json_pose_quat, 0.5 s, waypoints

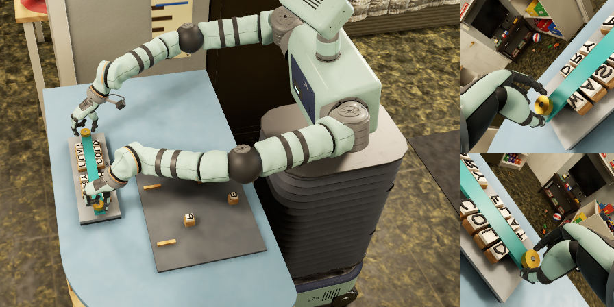R 743 -153 56, 1 0 -100, 98 22 1, 22, tips 13 15 104, 13 63 105, 6 36 63. L 741 138 57, 0 0 -100, -100 6 0, 13, tips -1 -22 105, 25 -58 106, 5 -37 59. Base. Camera 764 1157 1308, -25 -65 -72, -96 28 8
{"right": {"position": [0.743, -0.153, 0.056], "rotation": [0.003, 0.626, 0.780, 0.005], "gripper": 0.022, "thumb": [0.013, 0.015, 0.104], "index": [0.013, 0.063, 0.105], "middle": [0.006, 0.036, 0.063]}, "left": {"position": [0.741, 0.138, 0.057], "rotation": [0.001, -0.686, 0.728, -0.002], "gripper": 0.013, "thumb": [-0.001, -0.022, 0.105], "index": [0.025, -0.058, 0.106], "middle": [0.005, -0.037, 0.059]}, "base": [0.000, 0.000, 0.000]}

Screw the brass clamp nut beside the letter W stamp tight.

{"right": {"position": [0.743, -0.154, 0.056], "rotation": [0.003, 0.627, 0.779, 0.005], "thumb": [0.012, 0.015, 0.104], "middle": [0.006, 0.037, 0.062]}, "left": {"position": [0.741, 0.137, 0.057], "gripper": 0.000, "thumb": [0.012, -0.030, 0.102], "index": [0.014, -0.048, 0.103]}}
